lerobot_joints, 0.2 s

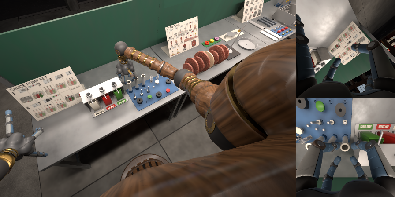R joints 36 50 -71 80 47 -98 -13, 750 -204 986, 0 0 -100, 68 73 0, 54, tips 0 -37 179, 37 0 179, 0 37 178, -36 0 179. L joints 100 77 -125 133 9 -46 -23, 570 440 1081, 75 2 -66, -3 100 0, 57, tips 0 39 179, 146 0 158, 0 -38 179, -145 0 158. Torso joints 544. Base. Camera 96 -31 1772, 45 -25 -86, -48 -88 0
{"right_j1.pos": 35.6, "right_j2.pos": 49.8, "right_j3.pos": -70.9, "right_j4.pos": 80.2, "right_j5.pos": 46.6, "right_j6.pos": -97.6, "right_j7.pos": -12.6, "right_grip.pos": 28, "right_thumb_x.pos": 0.0, "right_thumb_y.pos": -37.0, "right_thumb_z.pos": 178.9, "right_index_x.pos": 36.6, "right_index_y.pos": -0.1, "right_index_z.pos": 178.6, "right_middle_x.pos": 0.1, "right_middle_y.pos": 36.7, "right_middle_z.pos": 178.4, "right_ring_x.pos": -36.5, "right_ring_y.pos": -0.1, "right_ring_z.pos": 178.6, "left_j1.pos": 100.3, "left_j2.pos": 76.6, "left_j3.pos": -125.0, "left_j4.pos": 133.2, "left_j5.pos": 9.3, "left_j6.pos": -45.9, "left_j7.pos": -22.6, "left_grip.pos": 29, "left_thumb_x.pos": 0.0, "left_thumb_y.pos": 38.6, "left_thumb_z.pos": 178.5, "left_index_x.pos": 145.9, "left_index_y.pos": 0.0, "left_index_z.pos": 157.7, "left_middle_x.pos": -0.5, "left_middle_y.pos": -38.2, "left_middle_z.pos": 178.8, "left_ring_x.pos": -145.2, "left_ring_y.pos": 0.0, "left_ring_z.pos": 158.4, "t1.pos": 543.5, "forward.pos": 0.0, "left.pos": 0.0, "turn_left.pos": 0.0}

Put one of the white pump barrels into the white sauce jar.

{"right_j1.pos": 35.7, "right_j2.pos": 49.2, "right_j3.pos": -71.2, "right_j4.pos": 79.6, "right_j5.pos": 46.1, "right_j6.pos": -96.8, "right_j7.pos": -13.0, "right_grip.pos": 28, "right_thumb_x.pos": 0.0, "right_thumb_y.pos": -36.6, "right_thumb_z.pos": 179.0, "right_index_x.pos": 37.0, "right_index_y.pos": -0.1, "right_index_z.pos": 178.5, "right_middle_x.pos": 0.1, "right_middle_y.pos": 37.1, "right_middle_z.pos": 178.6, "right_ring_x.pos": -36.9, "right_ring_y.pos": -0.1, "right_ring_z.pos": 178.7, "left_j1.pos": 100.3, "left_j2.pos": 76.6, "left_j3.pos": -125.0, "left_j4.pos": 133.2, "left_j5.pos": 9.3, "left_j6.pos": -45.9, "left_j7.pos": -22.6, "left_grip.pos": 30, "left_thumb_x.pos": 0.0, "left_thumb_y.pos": 38.8, "left_thumb_z.pos": 178.6, "left_index_x.pos": 145.9, "left_index_y.pos": 0.0, "left_index_z.pos": 157.9, "left_middle_x.pos": -0.4, "left_middle_y.pos": -38.6, "left_middle_z.pos": 178.9, "left_ring_x.pos": -146.5, "left_ring_y.pos": 0.0, "left_ring_z.pos": 157.9, "t1.pos": 543.5, "forward.pos": 0.0, "left.pos": 0.0, "turn_left.pos": 0.0}
